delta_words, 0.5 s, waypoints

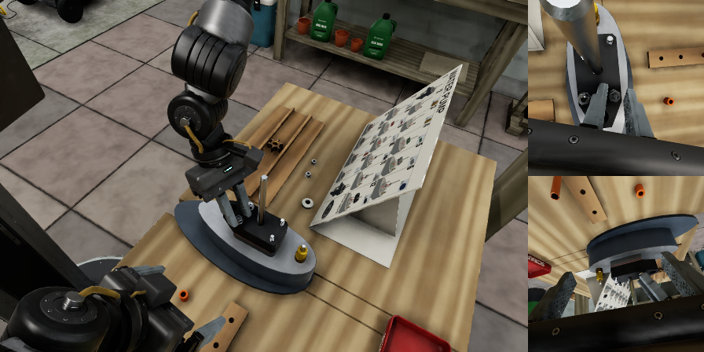R -88 477 160, 35 81 47, -80 0 60, 110. L -20 518 328, 30 90 -33, -74 0 -68, 22. Base. Camera 1468, 4 77 63, 100 -5 0

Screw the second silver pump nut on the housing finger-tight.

R right 0 L down 1 near 1 tipaway 1 ccw 32 B500500500
